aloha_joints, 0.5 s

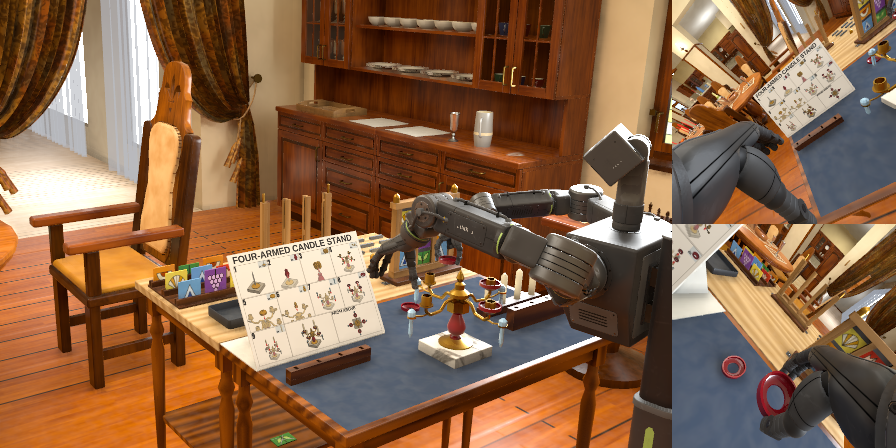R joints 94 36 -97 89 62 -64 59, 633 -135 168, 0 0 -100, 100 4 0, 51, tips 13 7 104, 20 71 106, 5 71 105, -8 36 47, -19 35 43. L joints 52 127 -38 120 115 -58 6, 341 454 333, 0 0 -100, -100 0 0, 81, tips 13 10 103, 18 -89 104, 3 -90 105, -11 -90 102, -24 -88 86. Torso joints 688. Base. Camera -667 1678 918, 67 -69 -28, -71 -70 3
[0.901, 2.209, -0.656, 2.099, 2.008, -1.016, 0.108, 1.00, 0.013, 0.010, 0.103, 0.018, -0.089, 0.104, 0.003, -0.090, 0.105, -0.011, -0.090, 0.102, -0.024, -0.088, 0.086, 1.643, 0.625, -1.684, 1.556, 1.079, -1.118, 1.032, 0.63, 0.013, 0.007, 0.104, 0.020, 0.071, 0.106, 0.005, 0.071, 0.105, -0.008, 0.036, 0.047, -0.019, 0.035, 0.043, 0.688, 0.000, 0.000, 0.000]

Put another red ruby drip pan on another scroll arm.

[0.903, 2.210, -0.662, 2.103, 2.006, -1.011, 0.108, 1.00, 0.013, 0.010, 0.103, 0.018, -0.089, 0.104, 0.003, -0.090, 0.105, -0.011, -0.090, 0.102, -0.024, -0.088, 0.086, 1.702, 0.429, -1.618, 1.647, 1.135, -1.211, 1.056, 0.45, 0.014, 0.023, 0.103, 0.019, 0.063, 0.105, 0.005, 0.063, 0.104, -0.008, 0.036, 0.047, -0.018, 0.035, 0.043, 0.690, 0.000, 0.000, 0.000]
